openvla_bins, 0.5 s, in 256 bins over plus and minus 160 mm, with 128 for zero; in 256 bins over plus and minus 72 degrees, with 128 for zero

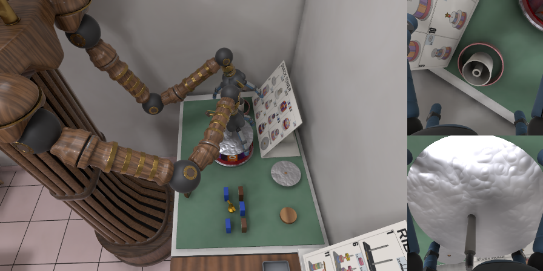R 137 3 1344, 10 61 79, 86 -45 24, 195, tips 0 -125 169, 125 0 170, 0 125 169, -125 0 169. L 188 -205 1458, 34 54 77, -23 84 -49, 195, tips 0 133 165, 121 0 174, 0 -121 173, -136 0 163. Base. Camera 1195, -9 -60 -79

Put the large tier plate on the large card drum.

128 128 128 128 128 128 255 128 128 128 128 128 128 128 128 128 128 128 128 130 133 140 128 128 128 255 128 128 128 128 128 128 128 128 128 128 128 128 128 128 128
